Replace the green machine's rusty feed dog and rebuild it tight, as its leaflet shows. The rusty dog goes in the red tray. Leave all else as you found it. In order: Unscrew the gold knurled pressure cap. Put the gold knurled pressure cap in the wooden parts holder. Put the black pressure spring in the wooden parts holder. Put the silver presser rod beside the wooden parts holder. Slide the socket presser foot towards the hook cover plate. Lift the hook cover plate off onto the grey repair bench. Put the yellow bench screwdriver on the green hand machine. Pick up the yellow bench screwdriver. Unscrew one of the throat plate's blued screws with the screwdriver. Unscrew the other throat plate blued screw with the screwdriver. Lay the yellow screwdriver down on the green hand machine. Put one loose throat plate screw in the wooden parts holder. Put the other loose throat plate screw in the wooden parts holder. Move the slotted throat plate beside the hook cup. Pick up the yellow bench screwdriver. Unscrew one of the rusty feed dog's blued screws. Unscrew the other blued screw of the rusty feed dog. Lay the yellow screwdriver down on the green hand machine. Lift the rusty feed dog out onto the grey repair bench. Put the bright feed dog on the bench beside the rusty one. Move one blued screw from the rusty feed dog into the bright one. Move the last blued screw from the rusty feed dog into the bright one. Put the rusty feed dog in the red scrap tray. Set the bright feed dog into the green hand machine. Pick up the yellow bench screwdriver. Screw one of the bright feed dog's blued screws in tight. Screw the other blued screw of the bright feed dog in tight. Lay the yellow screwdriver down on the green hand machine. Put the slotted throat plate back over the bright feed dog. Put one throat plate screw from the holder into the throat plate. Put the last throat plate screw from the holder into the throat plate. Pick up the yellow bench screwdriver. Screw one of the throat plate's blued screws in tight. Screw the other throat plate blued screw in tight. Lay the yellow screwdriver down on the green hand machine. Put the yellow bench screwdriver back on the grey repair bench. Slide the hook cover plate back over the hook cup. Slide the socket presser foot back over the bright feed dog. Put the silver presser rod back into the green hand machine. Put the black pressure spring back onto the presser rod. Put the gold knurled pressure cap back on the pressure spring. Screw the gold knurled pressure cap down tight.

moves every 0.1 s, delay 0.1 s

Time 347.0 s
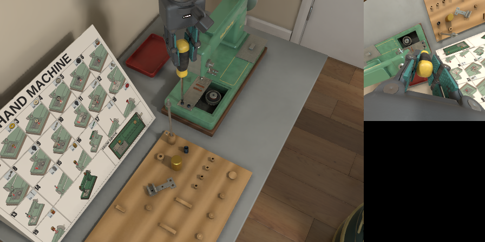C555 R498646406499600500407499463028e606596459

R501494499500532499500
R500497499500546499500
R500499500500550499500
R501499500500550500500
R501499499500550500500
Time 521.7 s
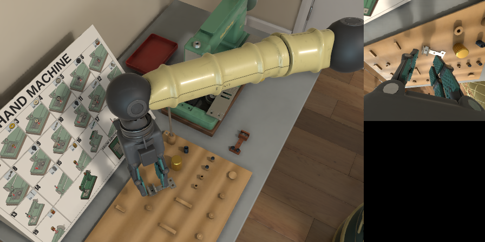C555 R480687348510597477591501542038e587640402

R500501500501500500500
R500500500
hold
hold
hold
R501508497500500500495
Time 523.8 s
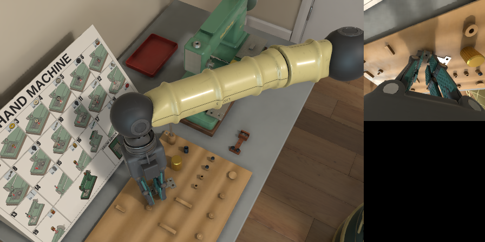C555 R481697346511597478591499542017e588645400

hold
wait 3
R500493500
R501486500500499500500
R507480502500490500500
R513478505500479500500
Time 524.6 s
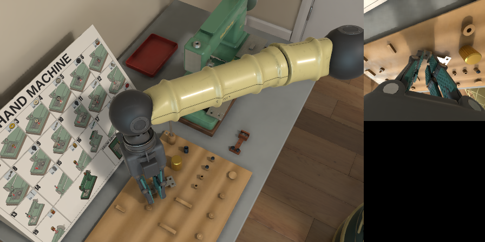C555 R482693346511597479590499544017e588643402

R517476507500472500500
R521476508500467500500
R524482508500465500500e500498516
R526489509500465499500e502499520
R527495509500465499500e501490524
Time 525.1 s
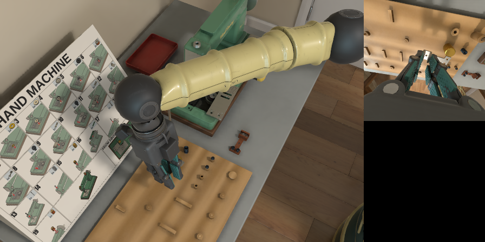C555 R493682349520597488551500586017e588640412

R528497509500465499500e502479528
R527497510500466499500e503471528
R527497510499465499500
R527497510499465499500
R527499510500465499500
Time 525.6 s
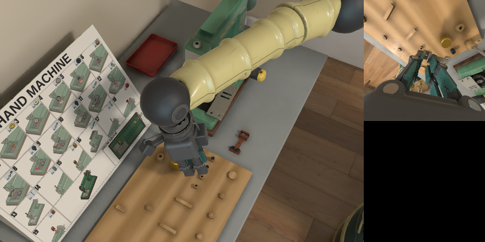C555 R508680355523597504486500599017e590630427

R526498511500465500500e506462522
R526498512500466500500e509454524
R526496515500466500500e509473525
R524500518500465499500
R522501521500465499500
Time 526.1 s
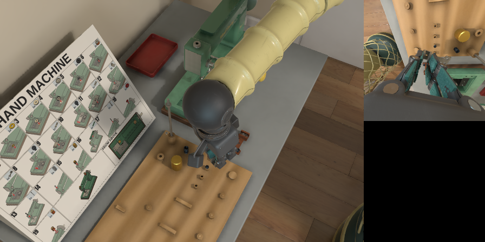C555 R523680362516597518428499569017e594616442

R522500522500466499500
R521501525500465500500
R520502528500465500500
R519503530500466500500e519498539
R518503530500466499500e521501540
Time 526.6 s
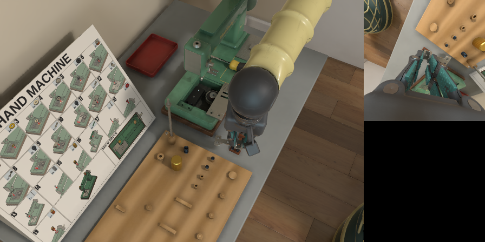C555 R534681376501597525400499508017e603613462

R518503531500466499500e523501540
R518504531500466500500e526501541
R518507533500466500500e528504541
R516512534500466500500
R513520536500468499500
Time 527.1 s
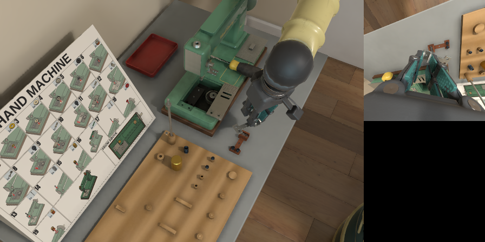C555 R544684394486597520416499445017e618615485

R510525536501470499500
R507523530501476500500
R504518521500484500500
R502513511500491500500e511511512
R501509503
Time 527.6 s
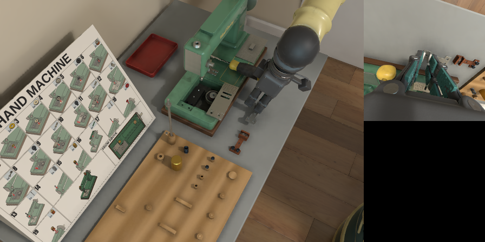C555 R548696409479597513449500414017e630621498

R500508500
R500507499500500500514
R500504499500500500513
hold
hold
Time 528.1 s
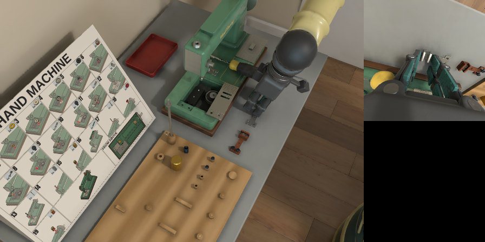C555 R548699410479597513450500414030e630622498

hold
hold
R499490498
R496481494499500499503
R486483481498500496503
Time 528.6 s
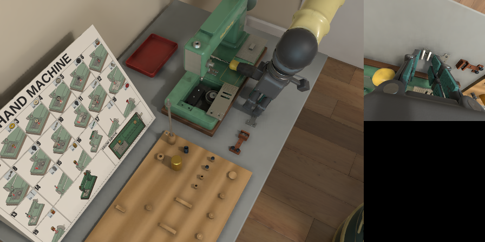C555 R548695409479597512450500414031e629620497

R474492467496501493497e470502470
R468499459495501491500e464508462
R468500457495500491500e464509458
R469499459495500492500
R471500462495500493500
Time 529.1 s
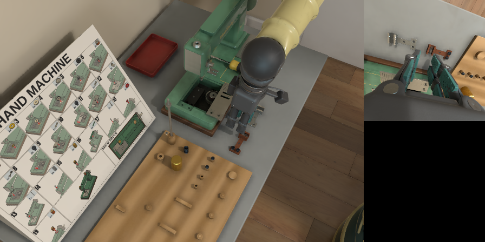C555 R531693388496600504449501414028e611623477

R480505475497500496500
R491509488498500499500
R498506497499500500500
R500502500
hold
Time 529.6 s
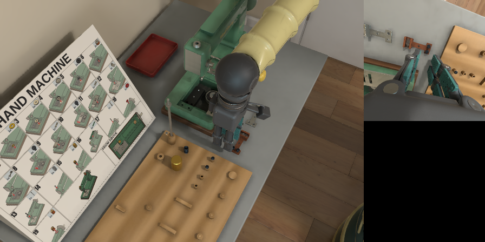C555 R526696380500600500449500414028e606626469

hold
R500506500500500500488
R500512500
R500512500
R500508500
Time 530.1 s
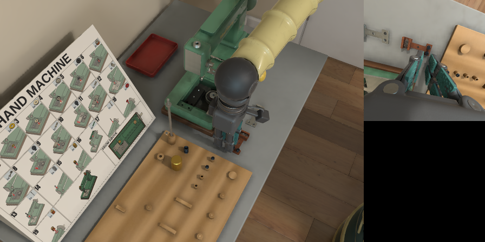C555 R526700380500600500449501414016e605627469

R500504500
hold
R500500500
R501500500500500500484
hold
hold
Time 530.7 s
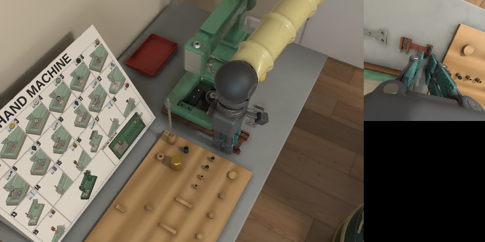C555 R526701381500600500449500414009e605628469

hold
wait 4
R500498500
R500496500
R500494499
R500494499
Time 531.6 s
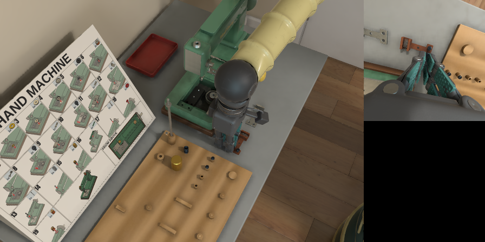C555 R526700381500600500449500414008e606627469

hold
R500499500
hold
hold
R503493504
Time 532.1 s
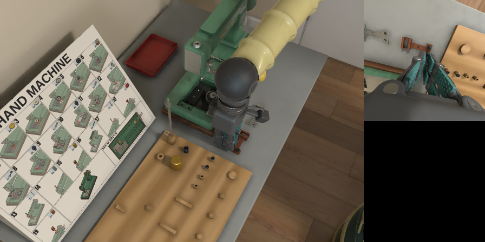C555 R526699380500600500449500414008e605627469

R508488510
R518489522e517497526
R527495533e524499535
R529498537e529498539
R527499534e527500534
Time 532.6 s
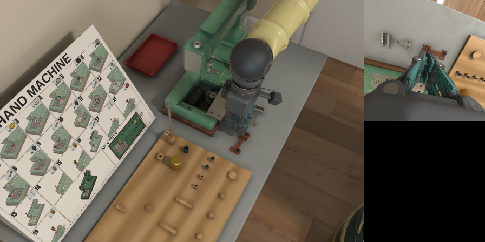C555 R536695394499600500449500414008e616625483

R517504521
R507511508
R501509502
hold
hold
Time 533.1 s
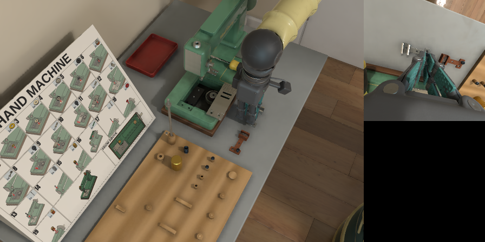C555 R541697400500600500449500414008e620626489

hold
hold
R500501500
R501503500
R501504499
R501504499
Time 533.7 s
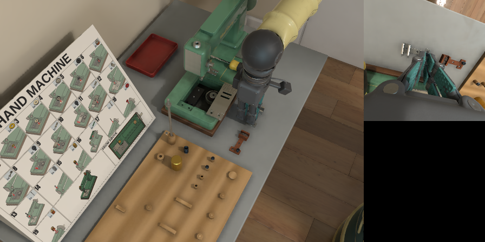C555 R541699400500600500449500414008e620626489

R501503500
R501503500
R500503500
R500502499
R500501499
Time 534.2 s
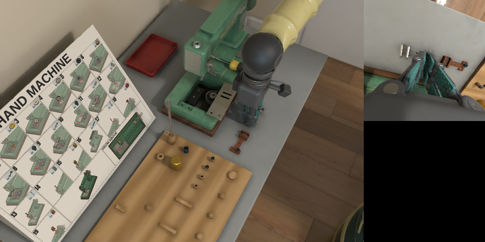C555 R541700400500600500449500414008e620627489

R500501500
R500501500
R500501500
R500502500
hold
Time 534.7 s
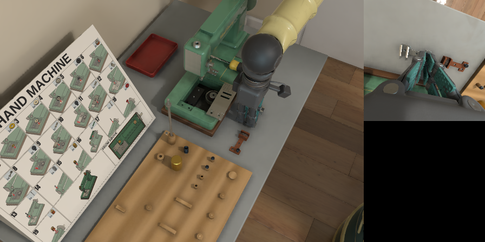C555 R541701400500600500449500414008e620627489

R500501499
R500500500
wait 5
R500500499500500501514
R500500499500500501510
hold
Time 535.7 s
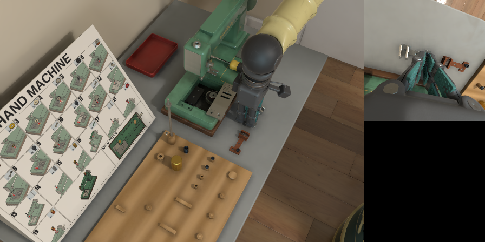C555 R541701400500600500449500414008e620627489

hold
R500495499
R499486497
R494481488500500500505
R484486473
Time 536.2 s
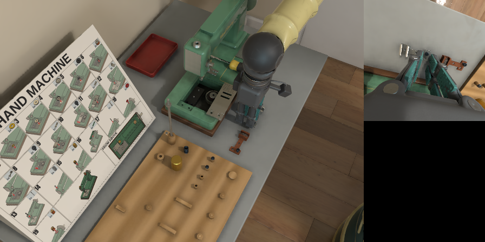C555 R541697399499600500449500414018e619625487

R476493461500500499509
R474496457e470501459
R479498465e478504468
R488505480500501501500
R495507492
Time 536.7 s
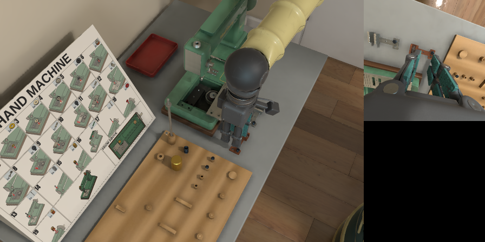C555 R529694380501600500449500414027e606625470

R499505498
R500501500500500501504
hold
hold
R500499500500500500497
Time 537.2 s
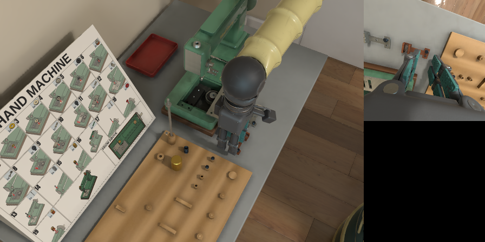C555 R529696379500600500448500414031e606626469

hold
hold
hold
R500506500500500500488
R500511500
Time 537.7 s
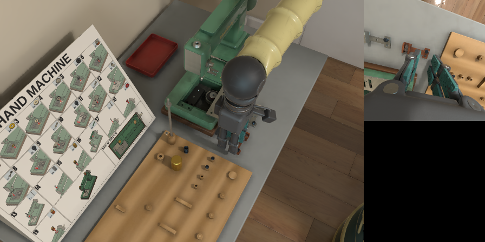C555 R529696379500600500448500414025e606626469

R500512500
R501509500
R501505500
hold
hold
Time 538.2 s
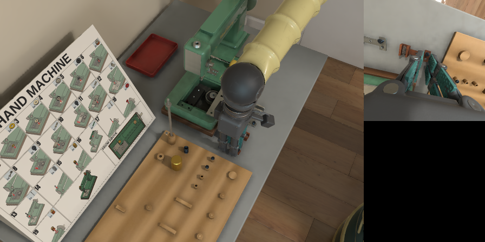C555 R529701379500600500448500414016e606628469

R500500499500500500484
hold
hold
hold
hold
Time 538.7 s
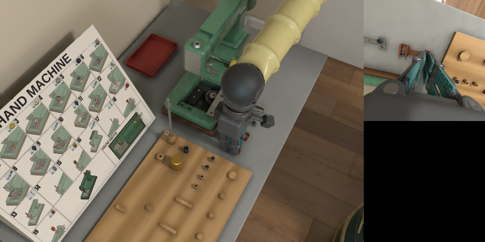C555 R529701379500600500448500414008e606628469

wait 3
R500498500
R500496500
R500494500
R500494500
hold
hold
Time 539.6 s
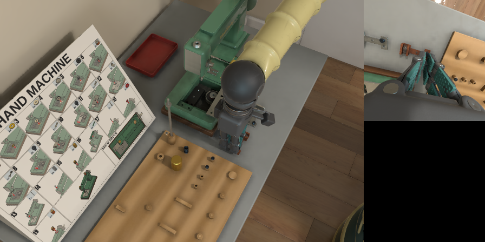C555 R529699379500600500448500414008e606627469

hold
R503493505
R506488512500499500500
R511490526
R516496538500499500500
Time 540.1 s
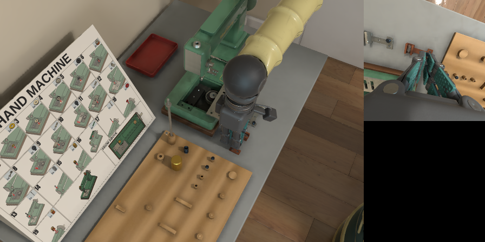C555 R531696383499600500449500414008e610624475

R518499543e525501534
R516500539500499499500e524502530
R510505525e515503518
R504510510e505505506
R501508502
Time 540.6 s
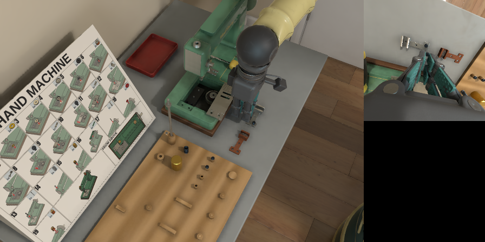C555 R538697401500600500450500413008e620626488

hold
R500499500
R500500500500499500500
hold
hold
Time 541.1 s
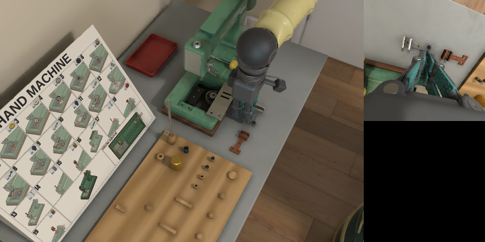C555 R538698401500600500451500413008e620626488

hold
R500501499
R500503499
R500504500
R499504500
R500503500
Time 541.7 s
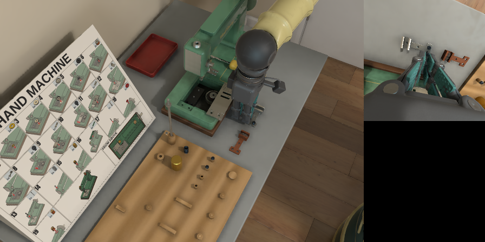C555 R538700401500600500451500413008e619627488

R500502499
hold
R500501500
R500501500
R500501500
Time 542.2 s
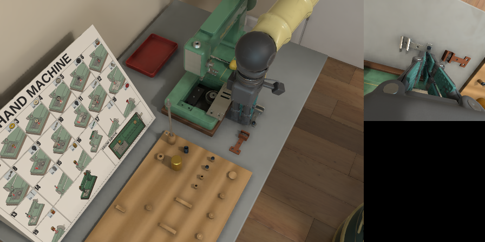C555 R538701401500600500451500413008e619627488

R500501500
R500502500
hold
R500500500
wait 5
R500500499500500500514
R500500499500500500510
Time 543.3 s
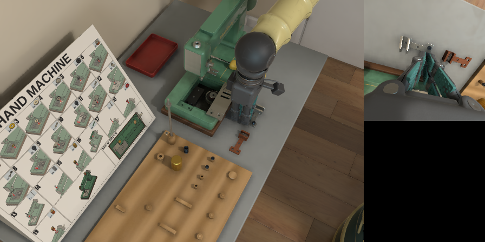C555 R538701401500600500451500413008e619627488

hold
hold
R500499500500500500497
R501491499501500501500
R501482496502500503510
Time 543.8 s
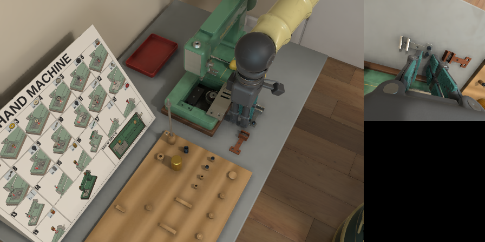C555 R538701401500600500451500413021e619626488

R501481483506501510500
R502486468511502519508
R502491467511502520500e487481481
R502494475508501515500e489489484
R501498487505500508500e493495490
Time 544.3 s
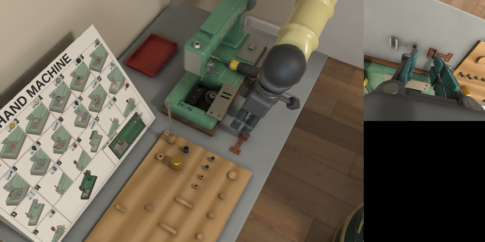C555 R539693389475596515449500414038e615617481

hold
R501499499
hold
R500500500500500500494
R498505500
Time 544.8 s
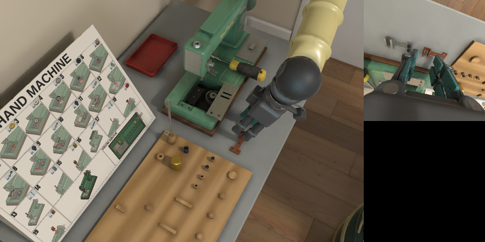C555 R539692388470594518449500414038e614616480

R496510501500500500492
R496512501
R497510501
R497508501500501500497
R498507501
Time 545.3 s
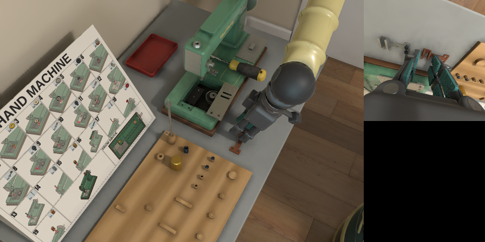C555 R537697388471594518449500414029e613619479

R499505501
hold
R500500500
R500500500500499500483
hold
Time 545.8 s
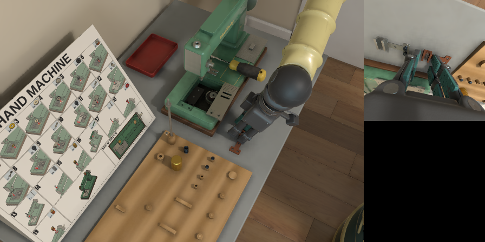C555 R537699389471594518448500414026e613620479

hold
hold
R500499499500501500493
R500499499500500500504
hold
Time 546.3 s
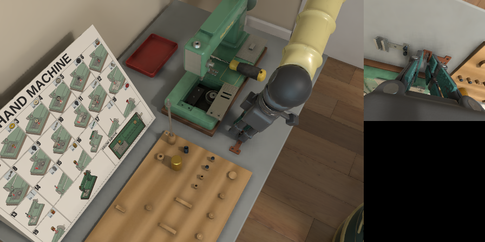C555 R536699388471594518449500414017e613619479

R500500500
hold
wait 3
R500494500
R501488500
R502482502500501500500
